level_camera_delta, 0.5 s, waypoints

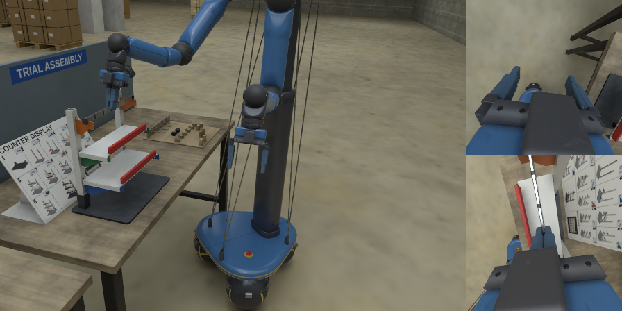R -425 431 1303, -10 94 -33, -96 -1 27, 6. L 65 529 1049, -8 94 -34, -99 -3 17, 94. Base. Camera 1537, 2 42 91, 100 -4 0

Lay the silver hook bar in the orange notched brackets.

R501510501500500500495 L500500500 B500500500
